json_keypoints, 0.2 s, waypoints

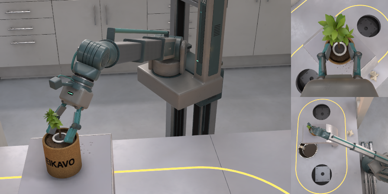R 900 635 525, 62 21 -75, 33 -95 0, 53. Base. Camera 1246 1538 1227, -48 -70 -53, -82 57 -1
{"arm": {"points": [825.2, 609.2, 615.1, 887.8, 669.5, 524.6, 911.6, 600.4, 524.6]}, "base": [0.0, 0.0, 0.000]}

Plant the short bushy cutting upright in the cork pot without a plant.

{"arm": {"points": [765.3, 591.2, 656.3, 819.4, 671.5, 564.9, 857.2, 562.2, 564.4]}, "base": [-0.1, 0.1, 0.000]}
